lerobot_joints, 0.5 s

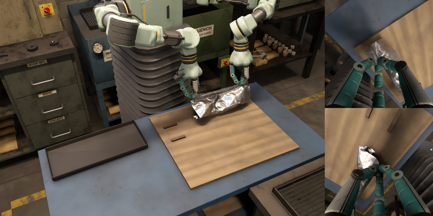R joints 107 19 -115 120 -120 82 88, 437 -61 111, 20 -3 -98, -96 18 -20, 0, tips 0 -7 149, 5 5 150, -4 5 147. L joints 89 42 -93 117 -134 99 35, 483 170 105, 20 -4 -98, 96 -19 21, 0, tips 0 8 148, 4 -5 148, -5 -4 149. Torso joints 379. Camera 1253 -711 921, -65 40 -64, 55 83 -4
{"right_j1.pos": 107.2, "right_j2.pos": 19.1, "right_j3.pos": -114.7, "right_j4.pos": 119.9, "right_j5.pos": -120.4, "right_j6.pos": 82.2, "right_j7.pos": 87.9, "right_grip.pos": 0, "right_thumb_x.pos": 0.0, "right_thumb_y.pos": -7.4, "right_thumb_z.pos": 148.5, "right_index_x.pos": 5.0, "right_index_y.pos": 4.8, "right_index_z.pos": 149.6, "right_middle_x.pos": -4.1, "right_middle_y.pos": 4.5, "right_middle_z.pos": 146.6, "left_j1.pos": 88.6, "left_j2.pos": 42.1, "left_j3.pos": -92.9, "left_j4.pos": 117.4, "left_j5.pos": -134.0, "left_j6.pos": 98.6, "left_j7.pos": 35.3, "left_grip.pos": 0, "left_thumb_x.pos": 0.0, "left_thumb_y.pos": 7.5, "left_thumb_z.pos": 147.6, "left_index_x.pos": 3.8, "left_index_y.pos": -5.0, "left_index_z.pos": 148.0, "left_middle_x.pos": -4.9, "left_middle_y.pos": -4.4, "left_middle_z.pos": 148.6, "t1.pos": 379.0}

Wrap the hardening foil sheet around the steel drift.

{"right_j1.pos": 105.7, "right_j2.pos": 16.7, "right_j3.pos": -116.3, "right_j4.pos": 124.8, "right_j5.pos": -128.0, "right_j6.pos": 83.8, "right_j7.pos": 96.6, "right_grip.pos": 32, "right_thumb_x.pos": 0.0, "right_thumb_y.pos": 23.6, "right_thumb_z.pos": 127.3, "right_index_x.pos": -31.1, "right_index_y.pos": -17.6, "right_index_z.pos": 114.0, "right_middle_x.pos": 27.2, "right_middle_y.pos": -16.1, "right_middle_z.pos": 116.7, "left_j1.pos": 86.0, "left_j2.pos": 44.3, "left_j3.pos": -93.9, "left_j4.pos": 123.4, "left_j5.pos": -140.1, "left_j6.pos": 97.1, "left_j7.pos": 40.5, "left_grip.pos": 30, "left_thumb_x.pos": 0.0, "left_thumb_y.pos": -21.8, "left_thumb_z.pos": 127.6, "left_index_x.pos": -28.7, "left_index_y.pos": 16.8, "left_index_z.pos": 115.9, "left_middle_x.pos": 29.5, "left_middle_y.pos": 17.0, "left_middle_z.pos": 115.8, "t1.pos": 379.0}
